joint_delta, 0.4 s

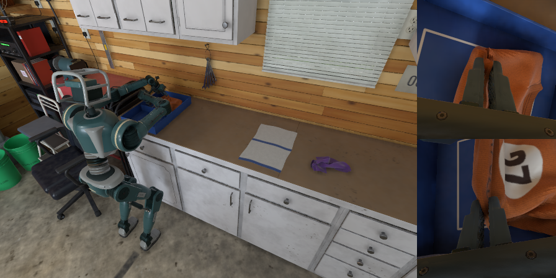R joints 93 4 -95 77 50 -66 81, 612 86 81, 70 16 -69, 11 -99 -12, 8. L joints 91 5 -83 31 80 -61 -146, 747 84 85, 52 -19 -83, 5 -97 24, 7. Torso joints 358. Base. Camera -586 -1109 984, 67 40 -63, 48 -88 -5

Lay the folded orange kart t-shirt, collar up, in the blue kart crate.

R483471500461495516495498 L490504499486493501487497 B500500500
